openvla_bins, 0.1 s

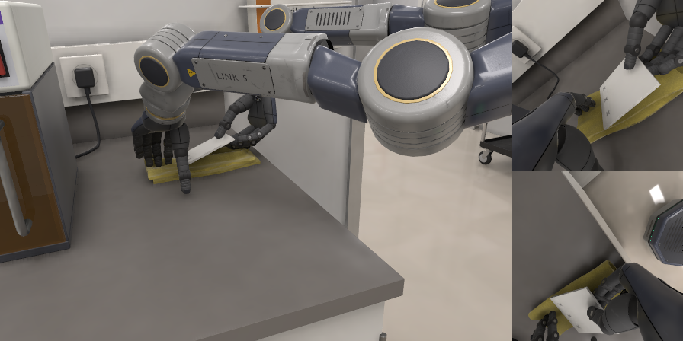R -61 -62 775, -72 60 -36, 41 78 48, 0, tips 16 39 123, 21 54 125, 4 52 125, -12 50 122, -29 51 109. L -139 5 701, 3 92 40, 44 34 -83, 96, tips 15 18 120, 21 -112 121, 4 -113 122, -12 -113 118, -28 -110 98. Camera 277, -4 -93 -38

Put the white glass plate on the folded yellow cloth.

128 128 128 128 128 127 90 127 120 128 127 132 127 129 132 127 128 131 126 130 134 127 128 128 128 128 128 128 255 128 128 128 127 128 129 128 128 128 128 128 128 128 128 128
